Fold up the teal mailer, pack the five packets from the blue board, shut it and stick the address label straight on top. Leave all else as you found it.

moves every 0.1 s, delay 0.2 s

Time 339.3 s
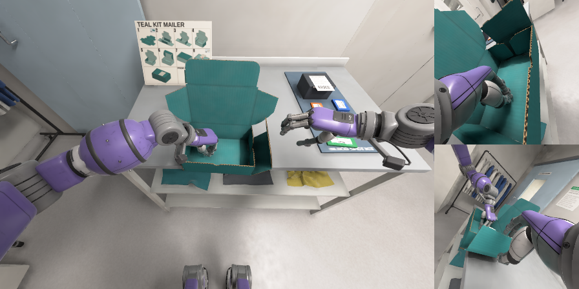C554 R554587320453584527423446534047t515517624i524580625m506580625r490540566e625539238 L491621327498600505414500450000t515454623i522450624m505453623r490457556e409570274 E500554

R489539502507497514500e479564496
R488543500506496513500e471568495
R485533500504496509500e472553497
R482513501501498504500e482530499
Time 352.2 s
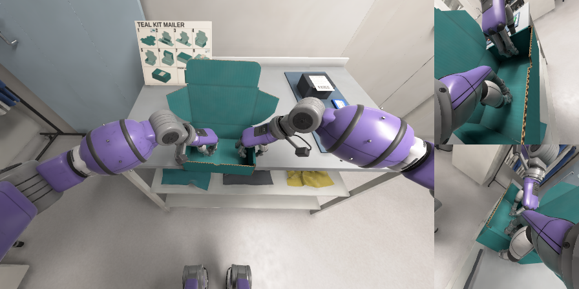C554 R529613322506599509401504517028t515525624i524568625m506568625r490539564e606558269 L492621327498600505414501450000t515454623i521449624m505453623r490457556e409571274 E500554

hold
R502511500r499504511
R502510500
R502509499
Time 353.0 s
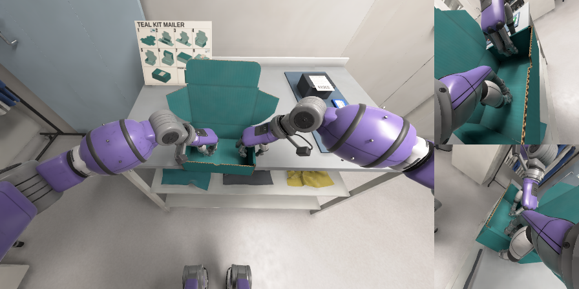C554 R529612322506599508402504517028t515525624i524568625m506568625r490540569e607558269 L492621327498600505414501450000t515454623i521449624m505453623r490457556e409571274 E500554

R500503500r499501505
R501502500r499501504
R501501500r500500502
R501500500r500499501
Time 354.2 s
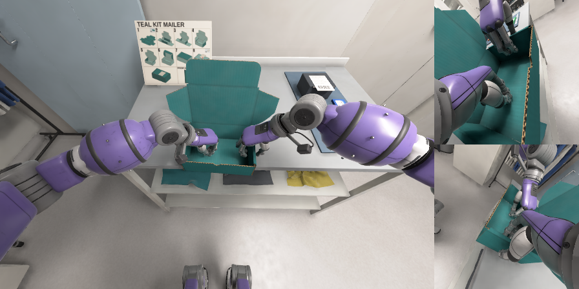C554 R529611321507600506402505517028t515525624i524568625m506568625r490541567e606557269 L492621327498600505414501450000t515454623i521449624m505453623r490457556e409570274 E500554

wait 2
L498506499
R501501501 L499505499
R505500502 L504505501
R511500504 L511504502
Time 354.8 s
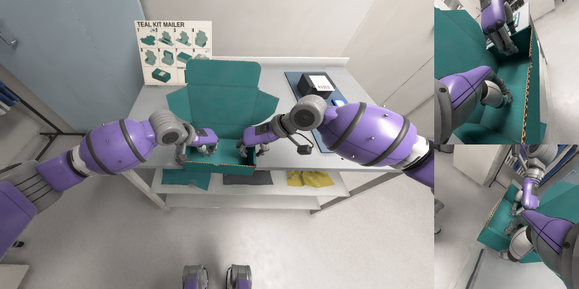C554 R530612321506600506402505516028t515525624i524568625m506568625r490541567e607557269 L492621327498600505414500450000t514454623i521449624m505453623r490457556e409570274 E500554

R520501506 L520505504
R526501508500499500500 L526505506
R528500508 L529505506500499500500
R528501508 L529505506
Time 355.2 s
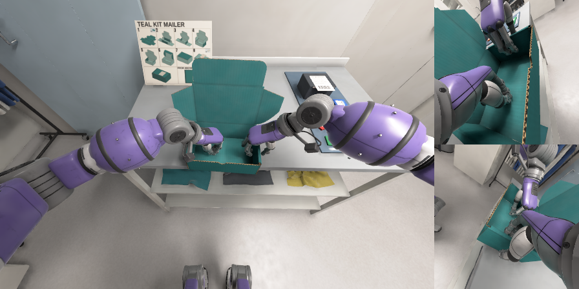C554 R537612323506600506401505516028t515525624i524568625m506568625r490541567e609556267 L499621329497600505414500450000t514454623i521449624m505453623r490457556e415572277 E500554

R528501509e507491495 L528505506500499500500
R529501509500499500500 L529505506
R529500509 L529505506
R528501508 L529505506500499500500
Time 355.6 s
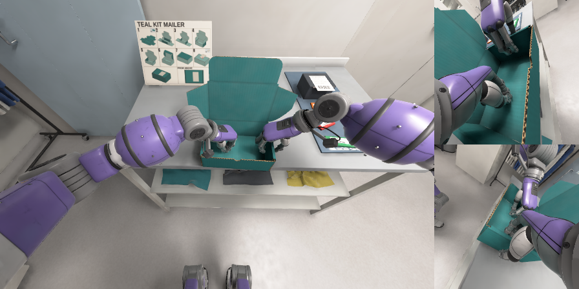C554 R549612327506600507401505515028t515525624i524568625m506568625r490541567e613552264 L510621332497600505414500449000t514454623i521449624m505453623r490457556e426574282 E500554

R528500508500499500500 L529505506
R528501508 L529505506500499500500
R528500509 L529505506
R528501508499499499500 L529505506500499500500
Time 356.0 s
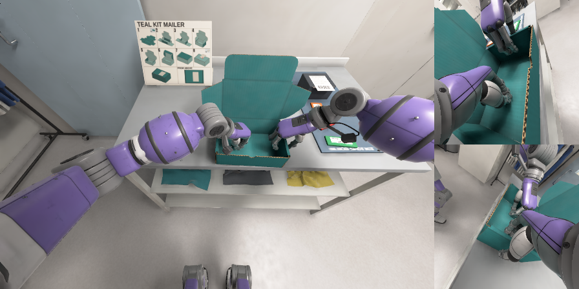C554 R563612331506600507401505514028t515525624i524568625m506568625r490541567e614551262 L524621335497600505415500447000t514454623i521449624m505453623r490457556e437575285 E500554

R528501508 L528505507
R526500508 L527505506500499500500
R520500506 L521505504e520496505
R513501504500500500500 L514505503e514497503
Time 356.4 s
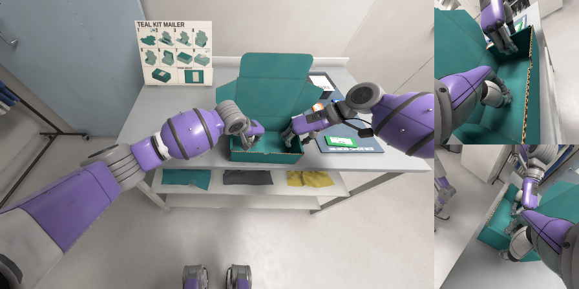C554 R573612333506600506401506513028t515525624i524568625m506568625r490541567e614551262 L534621338497600505415500447000t514454623i521449624m505453623r490457556e449574288 E500554

R509501504 L510505502e510499501
R508500503500499500500 L509505502
R506500502 L506505501
R502501501500500500500
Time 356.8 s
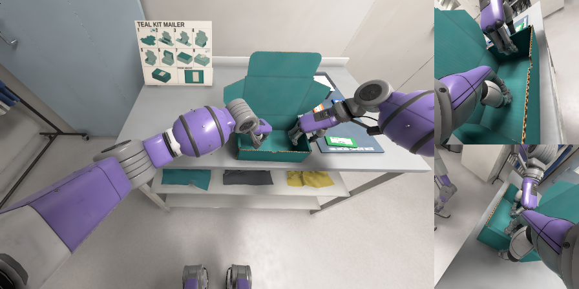C554 R578612335506600506401505512028t515525624i524568625m506568625r490541567e614550262 L539621339497600505416500446000t514454623i521449624m505453623r490457556e454573289 E500554

R500501501
hold
hold
L500504500
R500500501e502499500 Le500505500
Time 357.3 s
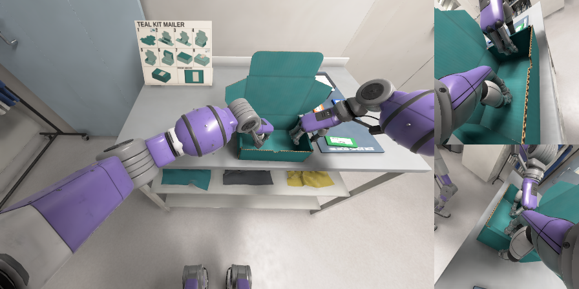C554 R578612335506600506401505512028t515525624i524568625m506568625r490541567e614550262 L540621339497600505416500446000t514454623i521449624m505453623r490457556e454572289 E500554

R500499501e503501500
Re504504499 L500503500e499509503
Re504506499 Le499510504
Re504508499 Le498511505
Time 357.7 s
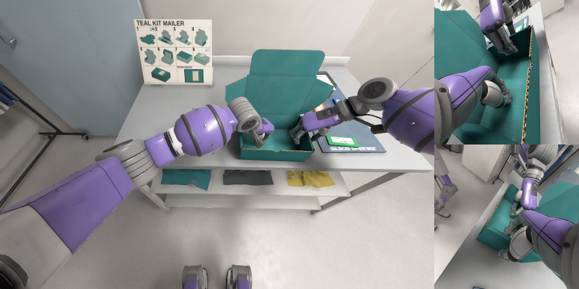C554 R578608334506600506401506512028t515525624i524568625m506568625r490541567e615548261 L540618338497600505416500446000t514454623i521449624m505453623r490457556e454572289 E500554

Re504509499 Le498512505
Re504510499 Le499514506
Re504511499 Le499515506
Re504513500 Le499516507
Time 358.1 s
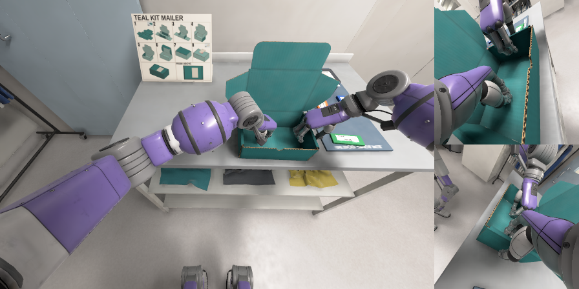C554 R578603332506600506401506512028t515525624i524568625m506568625r490541567e617546259 L540612336497600505416500446000t514454623i521449624m505453623r490457556e453571289 E500554

Re504514500 Le499516507
Re504514500 Le500516507
Re503514500 Le500516507
Re503514501 Le501515507
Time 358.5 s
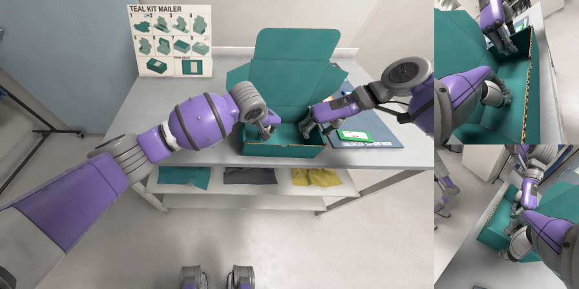C554 R578594329506600506401506512028t515525624i524568625m506568625r490541567e618543257 L540603333498600505416501446000t514454623i521449624m505453623r490457556e452568290 E500554

R501500500e503515501 Le501515507
Re502515501 Le501515507
Re502515502 Le502515507
Re502515502 Le502514507
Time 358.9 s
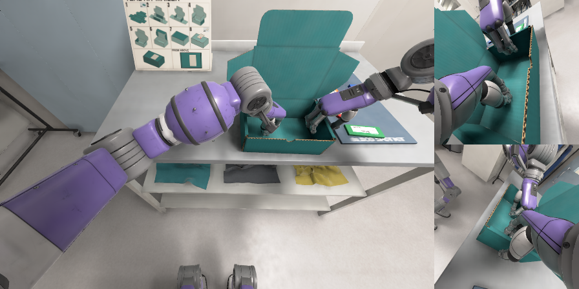C554 R578584327506600506401506512028t515525624i524568625m506568625r490541567e619540255 L540594331498600505416501446000t514454623i521449624m505453623r490457556e453565291 E500554

Re501515502 Le502514507
Re501515503 Le502513507
Re501515503 L500504499e502513507
R500501501e501515503 Le503513507
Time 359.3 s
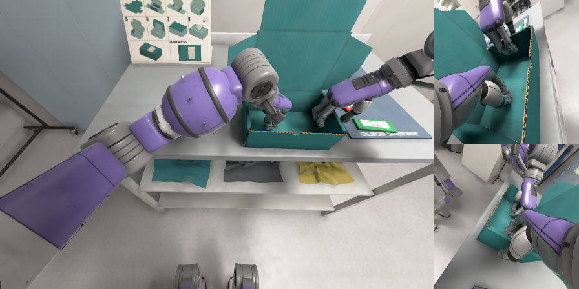C554 R578575325506600506401506512028t515525624i524568625m506568625r490541567e620537254 L540585329498600505416501446000t514454623i521449624m505453623r490457556e453562292 E500554

Re501515504 Le503513507
Re501513504 Le503512506
R500501500e501512503 Le503511505
Re500510503 Le502509505
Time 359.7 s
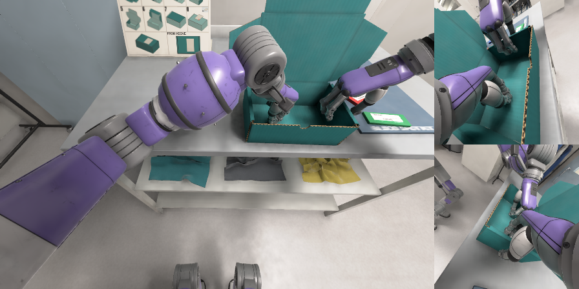C554 R578567323506600506401506512028t515525624i524568625m506568625r490541567e620535253 L540576327498600505416501446000t514454623i521449624m505453623r490457556e454558293 E500554

Re500509503 Le502508504
Re500508502 L500505500e502507503
R500501501 Le501506502
hold
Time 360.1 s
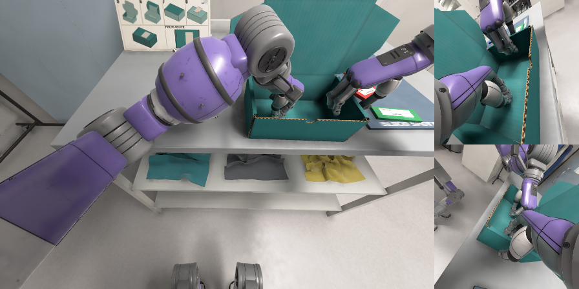C554 R578561322506600507401505512028t515525624i524568625m506568625r490541567e621533253 L540571326498600505416501446000t514454623i521449624m505453623r490457556e455556294 E500554

hold
hold
R500502500
hold
hold
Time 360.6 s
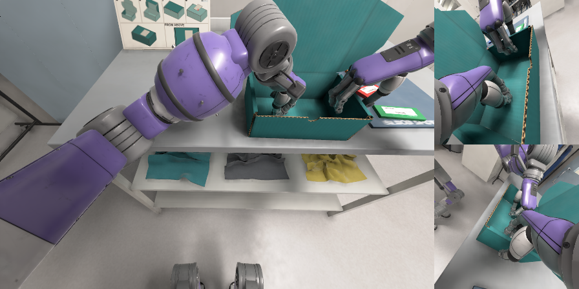C554 R578561322506600506401505512028t515525624i524568625m506568625r490541567e621533253 L540570326498600505416501446000t514454623i521449624m505453623r490457556e456556294 E500554

hold
R501499500 L500503499
R501495500e498502502 L500499499e503500498
R500488500e497499503 L500491499e505495495
R499481500501500500500e495493503 L500481500e505487494
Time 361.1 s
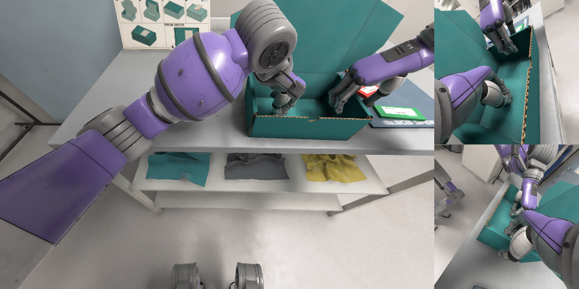C554 R578561322506600506401506512028t515525624i524568625m506568625r490541567e620534253 L539570325497600505416500446000t514454623i521449624m505453623r490457556e456556294 E500554

R500475500e495489503 L500475500e505481495
R500473500e494488505 L500473500e505479496
R500476500e495487505 L500476500e504480496
R500480500e496486503 L500480500e503482496
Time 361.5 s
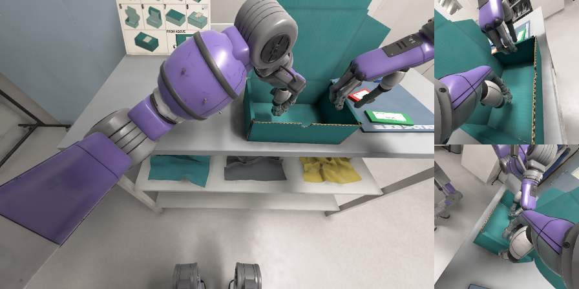C554 R578558324506600507401505512028t515525624i524568625m506568625r490541567e618538257 L540568327497600505416500446000t514454623i521449624m505453623r490457556e458557294 E500554

R500482500e496486502 L500482500e502482496
R500481501e496485502 L500481500e502481496
R500479500e496484503 L500478500e502480496
R500478500e496484502 L500478500e502480497
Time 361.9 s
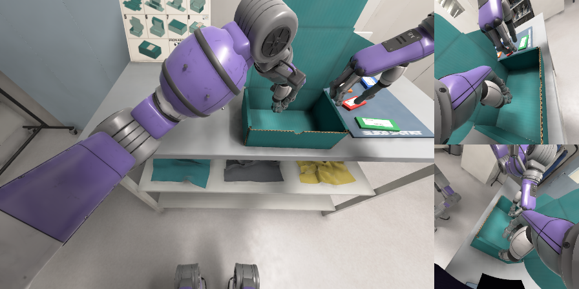C554 R578558326506600507401505512028t515525624i524568625m506568625r490541567e616542260 L540568329497600505416500446000t514454623i521449624m505453623r490457556e459559295 E500554

R500480500e496485502 L500480500e502481497
R500480500e496484502 L500481500e502481497
R499480500e496484502 L500480500e502481496
R500480500e496484502 L500480500e503481496
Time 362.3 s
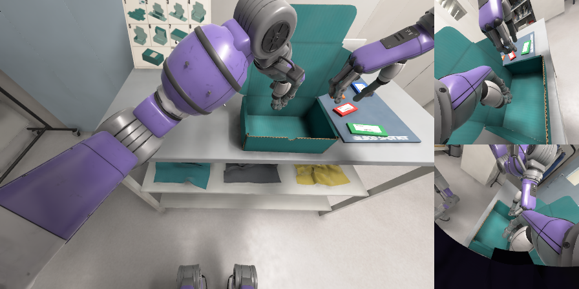C554 R578558328506600507401505512028t515525624i524568625m506568625r490541567e615542263 L539568331497600505416500446000t514454623i521449624m505453623r490457556e460557295 E500554

R500481500e495485502 L500481500e503482495
R500486500e495486501 L500485500e502484494
R500493501499500500500e496491500 L500492500e501490494
Re497498501 L500499500e501497496
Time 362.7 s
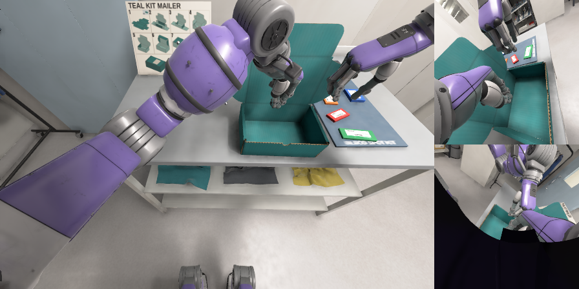C554 R578559330506600507401505512028t515525624i524568625m506568625r490541567e613545265 L539569333497600505416500446000t514454623i521449624m505453623r490457556e461559295 E500554

R500501500
hold
hold
hold
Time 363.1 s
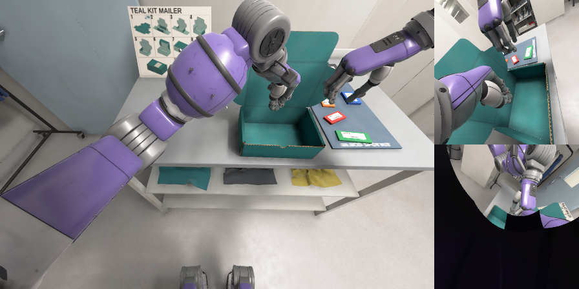C554 R578561330506600506401505512028t515525624i524568625m506568625r490541567e612547266 L539571334497600505416500446000t514454623i521449624m505453623r490457556e461560294 E500554

R500501497500507500500 L478498495500497499500e474501502
R500503494500513501500 L456496489500495497500e448501501
R500504492500515501500 L445495485500495496500e438502497
R500504492500516501500 L444495484500495496500e443506490
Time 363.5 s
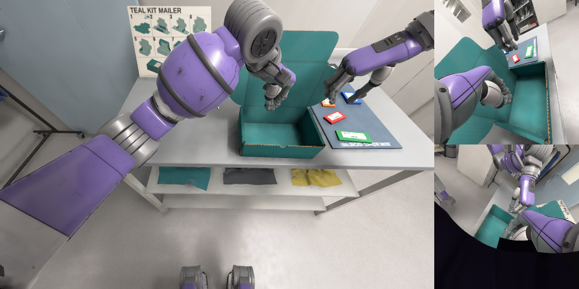C554 R578561329506600505402505521028t515525624i524568625m506568625r490541567e614547263 L531570332499600505418502443000t514454623i521449624m505453623r490457556e451561295 E500554

R501505492500516502500 L445497485499494496500
R501504493500516502500 L447496486499494496500
R500504493500516502500 L447497486500495497500
R500504493500515501500 L446498487500495498500
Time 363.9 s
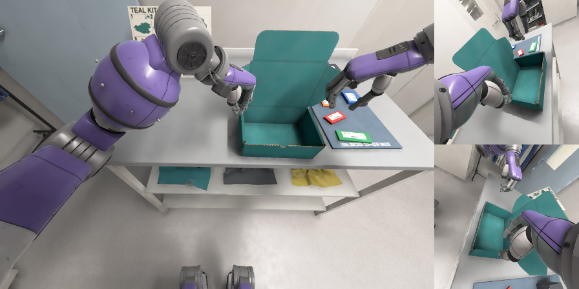C554 R578563326505600504410503544028t515525624i524568625m506568625r490541567e619546254 L508568325505600506423508437000t514454623i521449624m505453623r490457556e428564288 E500554

R501504492499515501500 L446500488500495499500
R501504492499516501500 L446501488501495499500
R501504493500516501500 L446502488501495499500
R501505493500515502500 L446502488501494499500
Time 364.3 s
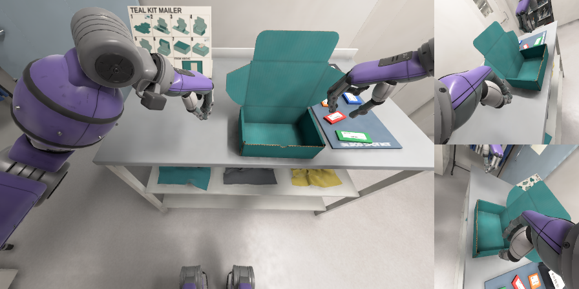C554 R579565322505600502423502564028t515525624i524568625m506568625r490541567e622543245 L485568320508599508428511431000t514454623i521449624m505453623r490457556e408566275 E500554

R501505492500516502500 L446502488501494500500
R501504492500516501500 L446502489501495500500
R500504493500515501500 L445502489500495499500e464482444
R500504493500515501500e504448483 L446502488501495499500e472482442
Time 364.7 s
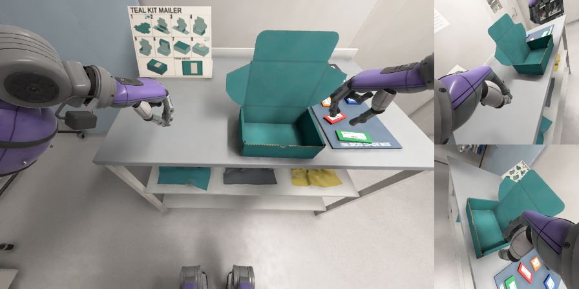C554 R579567319503600501442501582028t515525624i524568625m506568625r490541567e626534236 L459569314509599511435514425000t514454623i521449624m505453623r490457556e389561254 E500554

R500504493500515501500e500445485 L448501489501495499500e485495447
R501503492500515502500e497457488 L449501489501495499500e498510455
R501505493500515502500e497472491 L449503489501494499500e506520461
R502504493500515501500 L449503489501494500500e509520466
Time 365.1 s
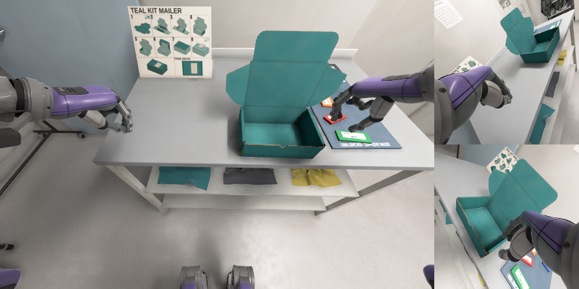C554 R579569316501600501462500592028t515525624i524568625m506568625r490541567e626515230 L437569310510599513441517421000t514454623i521449624m505453623r490457556e382559232 E500554

R501503495500510501500 L465502493e507513481
L486501497
hold
hold
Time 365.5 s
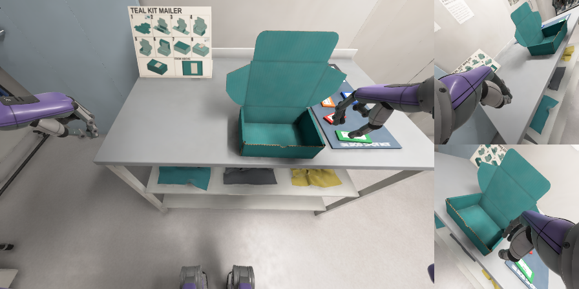C554 R579570314500600501473499596028t515525624i524568625m506568625r490541567e626509228 L426570307510598515444518419000t514454623i521449624m505453623r490457556e385565222 E500554

hold
hold
hold
R500499499
hold
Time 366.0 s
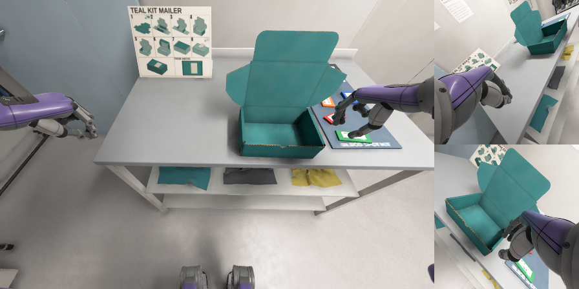C554 R579570314500600501473499596028t515525624i524568625m506568625r490541567e625509228 L426570307509599514444517419000t514454623i521449624m505453623r490457556e385565223 E500554

hold
R500500500499501500500
hold
R500500501500500500500i500502501
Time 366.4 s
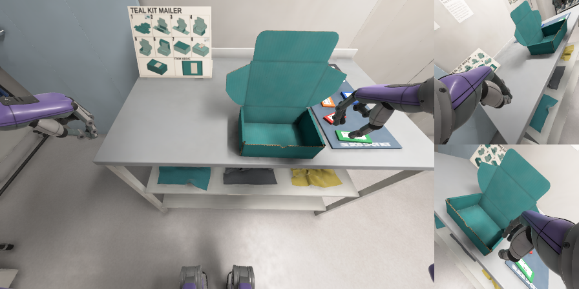C554 R579570314500600500473500596028t515525624i524568625m506568625r490541567e625509228 L426570307509599514444517419000t514454623i521449624m505453623r490457556e385565223 E500554

Rt500493501i499510502m499492495
R500500500t500480502i497523502m499479479
Rt500469500i493531499m499478463
Rt500470497i493525496m499486462
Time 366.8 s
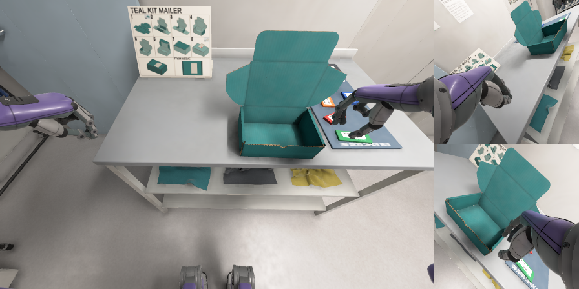C554 R579570314500600500473500596036t515518626i523579628m507558618r490541567e625509228 L426570307509599514444517419000t514454623i521449624m505453623r490457556e385565223 E500554

Ri494515496m500495475
Ri498506498
Ri499505498m501499494
Ri499503499m501500495
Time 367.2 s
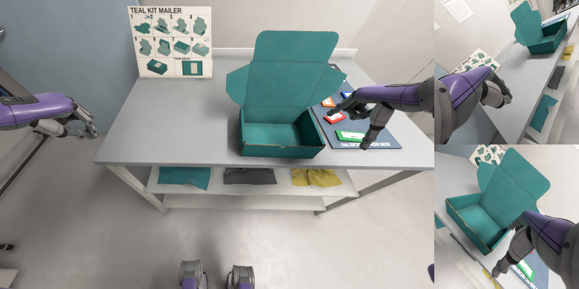C554 R579570314500600500473500596070t515489623i516603625m505543579r490541567e625509228 L426570307509599514444517419000t514454623i521449624m505453623r490457556e385565223 E500554

hold
B501499500
B503495499
B507489498
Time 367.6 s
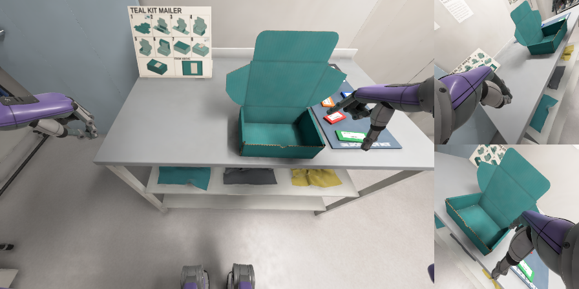C554 R579570314500600500473500596072t515488623i515605624m506543574r490541567e626509228 L426570307509599514444517419000t514454623i521449624m505453623r490457556e385565223 E500554

B511483498
B514477497
B517473496
B519469495
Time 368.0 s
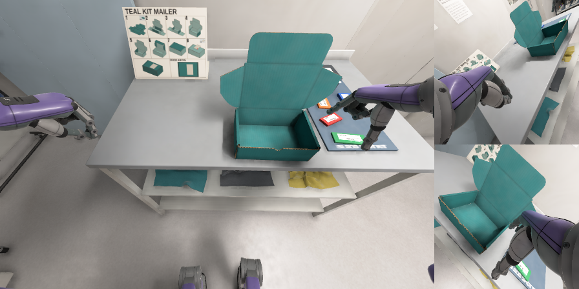C554 R579570314500600500473500596072t515488623i515606624m506543574r490541567e626509228 L426570307510599514444517419000t514454623i521449624m505453623r490457556e385565223 E500554

B521466495
B523464495
B523464495
B522464495
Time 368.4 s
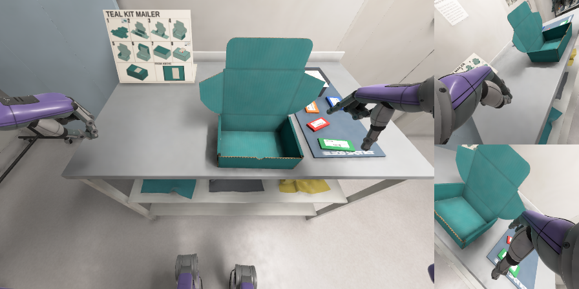C554 R579570314500600500473500596072t515488623i515606624m506543574r490541567e623509227 L426570307509599514444517419000t514454623i521449624m505453623r490457556e383565221 E500554

B521466495
B520468495
B518472496
B514477497
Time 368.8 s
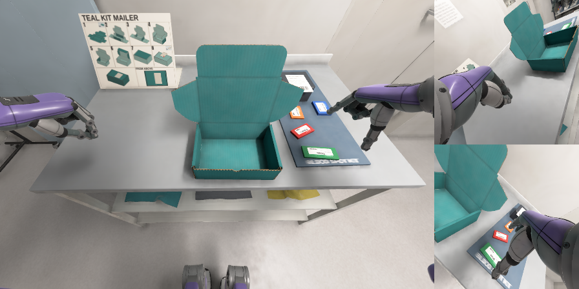C554 R579570314500600500473500596072t515488623i515606624m506543574r490541567e625509228 L426570307509599514444517419000t514454623i521449624m505453623r490457556e385565223 E500554

B511482497
B508488498
B505493499
hold
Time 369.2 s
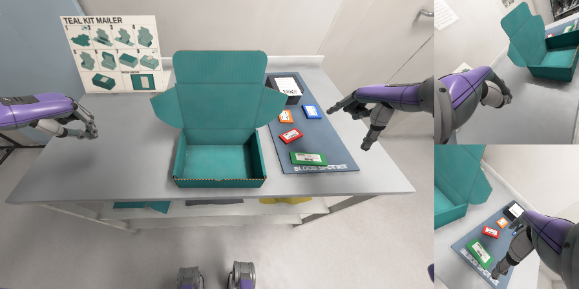C554 R579570314500600500473500596072t515488623i515606624m506543574r490541567e625509228 L425570307509599514444517419000t514454623i521449624m505453623r490457556e384565223 E500554

hold
hold
hold
hold
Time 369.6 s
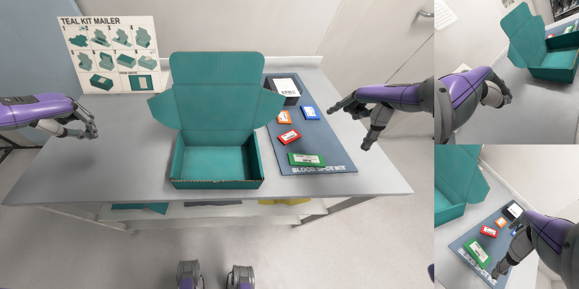C554 R579570314500600500473500596072t515488623i515606624m506543574r490541567e626509228 L426570307509599514444517419000t514454623i521449624m505453623r490457556e385565223 E500554

R495520500500506500500t501508502i500497501
R490539498500513500500t501514502i500492502
R488548498500515500500t501515500i500489502
R488548499500515500500t500512496i500488500
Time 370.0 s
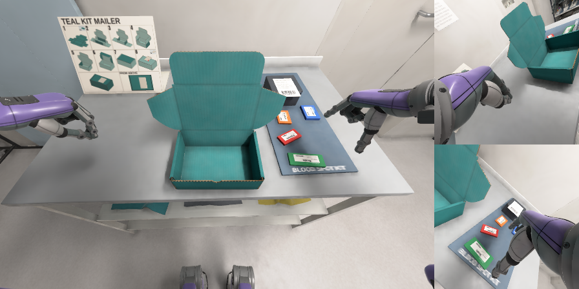C554 R577580313500600500485500599059t516498625i515600625m506543574r490541567e626516230 L426570307509599514444517419000t514454623i521449624m505453623r490457556e385565223 E500554

R488547498500515500500t500510490i500489494
R488545498500515499500t499504493i499490489
R492528499500509499500t500502495i500495492
Rt500501498i500499498
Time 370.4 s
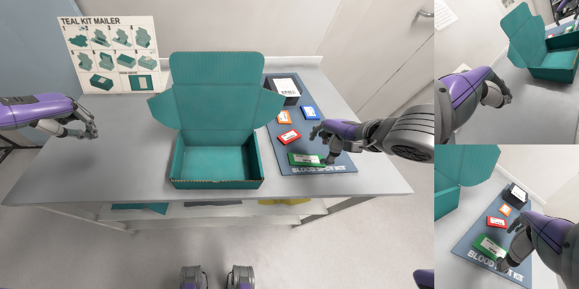C554 R572597313499600500504500600040t516509617i515585620m506543574r490541567e625543234 L426570307509599514444517419000t514454623i521449624m505453623r490457556e385565223 E500554

R500501499t500506497i501497502m500500499r500500499
R500500499500500500500t500501497i500499497m500501500
Rt500502500i500497499m500500499
R500501500t500504500i500495499m500500498r500500498
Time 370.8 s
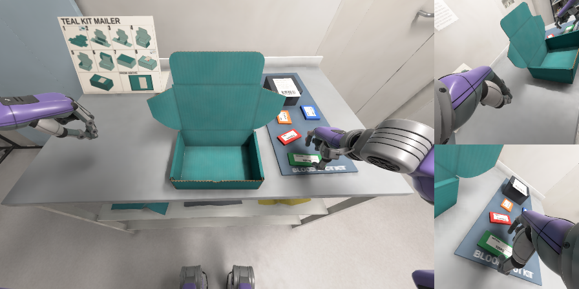C554 R572600313500600500507500600035t516512613i515582616m506544574r490541566e624546234 L426570307509599514444517419000t514454623i521449624m505453623r490457556e385565223 E500554

R500509500t500499500i500501499m500500501r500499500
R500518500m500500501
R500517500
R500513500
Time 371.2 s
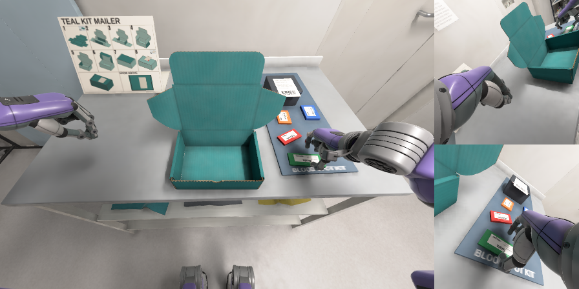C554 R572604313500600500506500600035t516513614i515581615m506544574r490540565e623548234 L426570307509599514444517419000t514454623i521449624m505453623r490457556e385565223 E500554

R500509500
R500508500
R500505500
hold
